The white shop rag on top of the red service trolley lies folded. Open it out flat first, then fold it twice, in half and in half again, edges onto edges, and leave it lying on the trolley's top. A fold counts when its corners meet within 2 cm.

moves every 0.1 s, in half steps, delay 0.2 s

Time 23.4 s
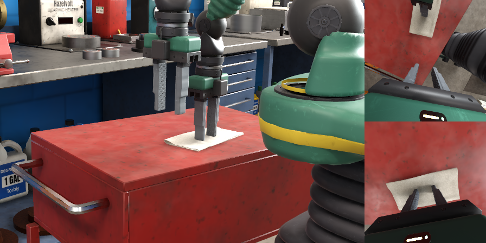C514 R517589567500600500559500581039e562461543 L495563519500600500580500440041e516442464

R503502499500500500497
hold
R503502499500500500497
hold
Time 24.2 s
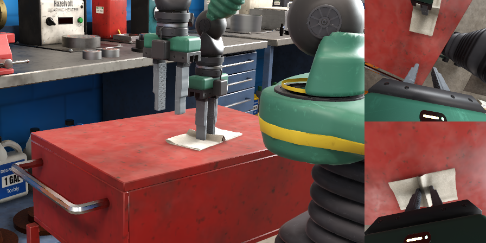C514 R517589567500600500559500581028e562462543 L495563519500600500580500440041e516442464

R503502499500500500497
hold
R503502499500500500497
hold
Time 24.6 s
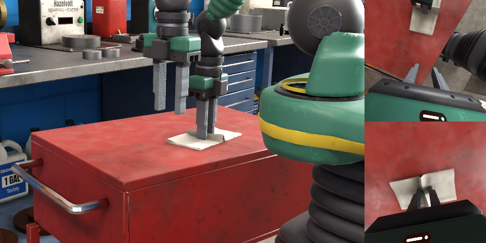C514 R517589567500600500559500581022e562462543 L495563519500600500580500440041e516442464

R504502499500500500497
hold
R503502499500500500497
hold
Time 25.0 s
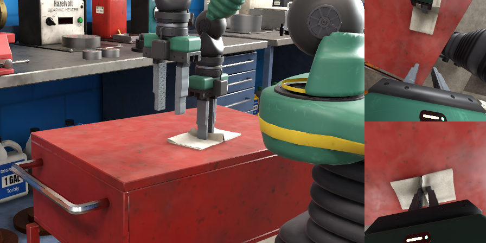C514 R517589567500600500559500581016e562461543 L495563519500600500580500440041e516442464

R503502499500500500497
hold
R504502499498500499497
hold
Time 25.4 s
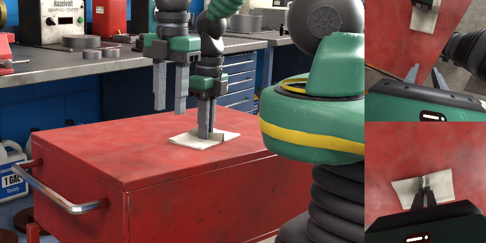C514 R517589567499600500559500581011e562461543 L495563519500600500580500440041e516442464

R502502501500500500497
hold
hold
hold
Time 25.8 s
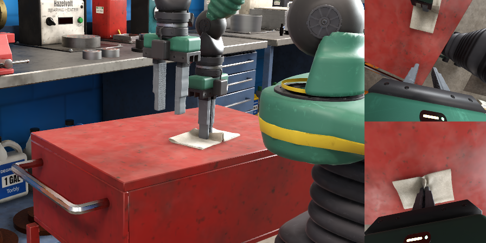C514 R517589567500600500559500581004e562462543 L495563519500600500580500440041e516442464

hold
R504502501500500500508
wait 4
R503492499
R503480499
R499460496497500501500
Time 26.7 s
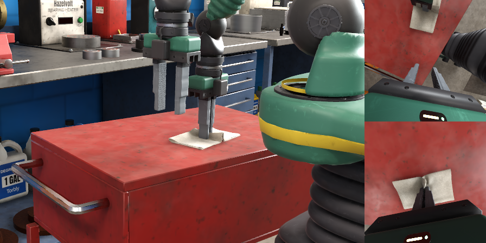C514 R517589567500600500559500581004e562461543 L495563519500600500580500440041e516442464

R498442493494500504500
R496434492491500507500
R497434490486500510500
R494438487478500513500
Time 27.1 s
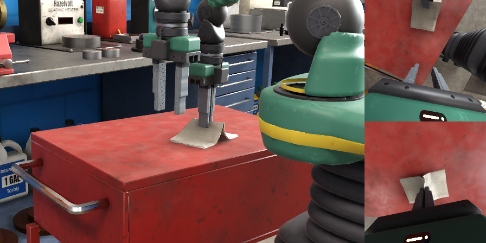C514 R516580566497600498559503581004e566457542 L495563519500600500580500440041e516442464

R492444486472500519500
R493458489474500518500
R496472492481500512500
R497486497489500507500
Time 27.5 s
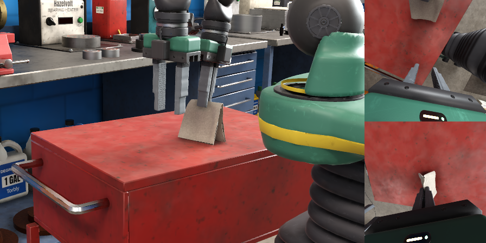C514 R514568563486598482557522579004e576451547 L495563519500600500580500440041e516442464

R501494498
hold
hold
hold
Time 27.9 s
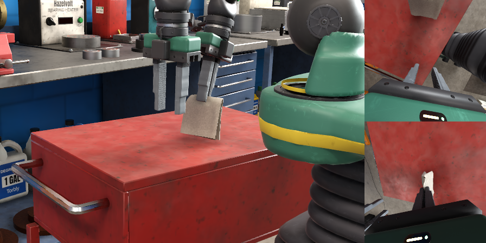C514 R514566563483595476556530577004e579450551 L495563519500600500580500440041e516442464

hold
hold
R505502504496500505500
R509510510488500509500
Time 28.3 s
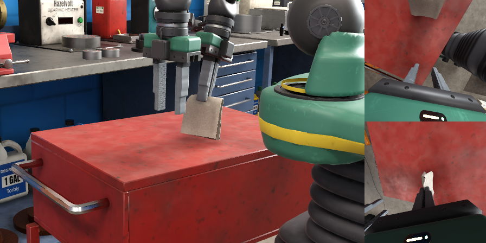C514 R514566563483595476556530577004e579450551 L495563519500600500580500440041e516442464

R517522519480500514500
R523532530474500518500
R529534536473500520500
R531532539479500518500
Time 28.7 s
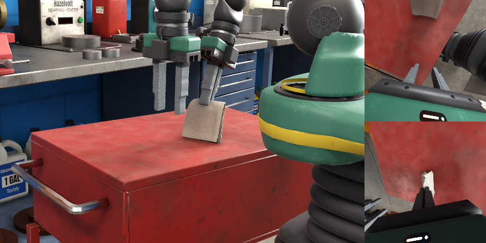C514 R516570565476591467554541574004e581453557 L495563519500600500580500440041e516442464

R531530539482500515500
R531532539483500513500
R531536539485500512500
R529538536485502512500
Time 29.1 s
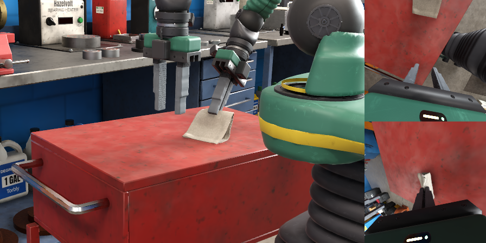C514 R522577574466581453548558566004e587462573 L495563519500600500580500440041e516442464

R523532530488502510500
R520522522490500509500
R513512516492500505500
R508506507494500504500
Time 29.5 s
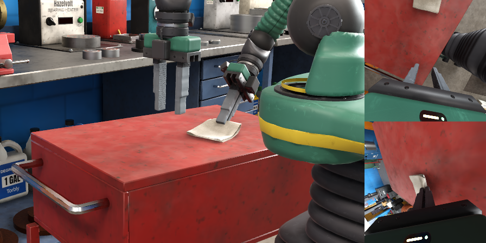C514 R528585582459573445543569559004e593474584 L495563520500600500580500440041e516442464

R504502501
hold
hold
hold
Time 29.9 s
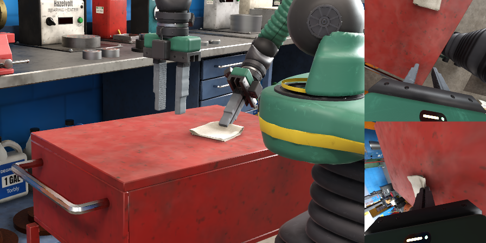C514 R529587583458570442541572557004e595480587 L495563519500600500580500440041e516442464

hold
hold
R499496497
R497496497
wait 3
R503496499498500499514
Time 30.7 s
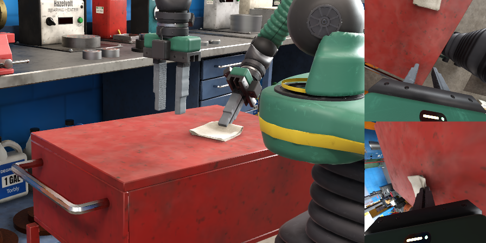C514 R529587583458570442541572557004e595479587 L495563519500600500580500440041e516442464

R506496502
R510494508
R517490519503500499500
R527470536514500492500
R537450550525500484500
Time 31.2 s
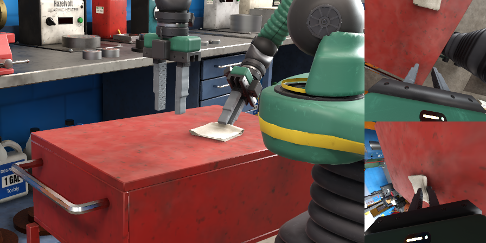C514 R529586584458569442541572556018e595480588 L495563519500600500580500440041e516442464

R538434548532500476500
R532426540538500471500
R525426530539500469500
R518432521536500473500
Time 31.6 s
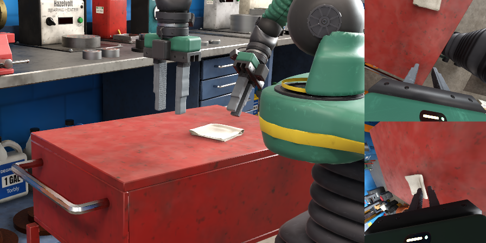C514 R536578594465581453548558566018e596468581 L495563520500600500580500440041e516442464

R510450512529498479500
R506466507518498485500
R503482503510500491500
R502492501503500497500
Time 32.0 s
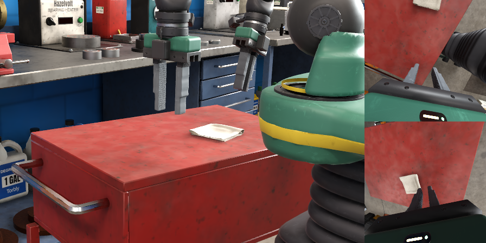C514 R540564599482595476556530577018e592453565 L495563519500600500580500440041e516442464

hold
hold
R501498498
hold
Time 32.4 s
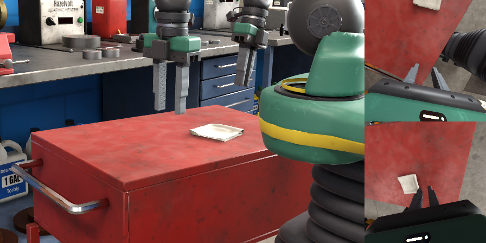C514 R541562600485597480557525578018e591451563 L495563519500600500580500440041e516442464

hold
hold
hold
hold
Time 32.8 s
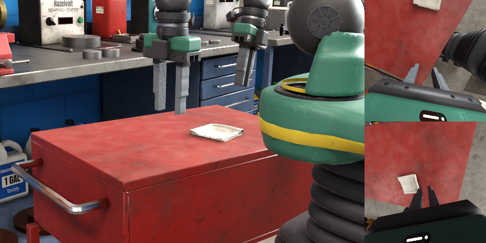C514 R541562600485597480557525578018e591451563 L495563519500600500580500440041e516442464

hold
hold
hold
hold
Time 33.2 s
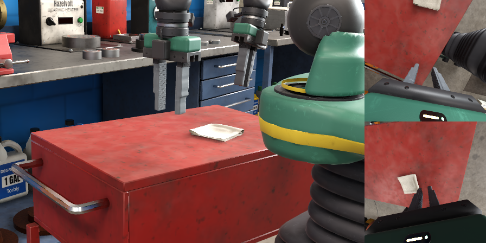C514 R541562600485597480557525578018e591451563 L495563519500600500580500440041e516442464

done
